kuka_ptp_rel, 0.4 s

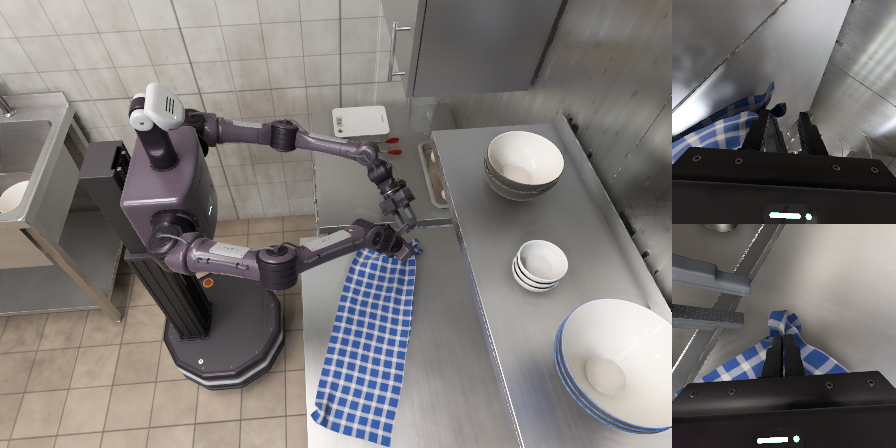R joints 101 24 -121 66 -31 8 -68, 743 -108 899, 53 31 -79, 50 -87 -1, 3. L joints 72 9 -61 35 -45 14 -20, 759 -45 925, 41 -78 -47, 61 -15 78, 34. Torso joints 669. Camera 463 -913 2172, 3 59 -81, 100 -8 -2

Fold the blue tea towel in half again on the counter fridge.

R: PTP_REL {A1 -3.83, A2 8.78, A3 0.64, A4 9.90, A5 16.11, A6 -10.68, A7 -5.43}
R: GRIP(5.5)
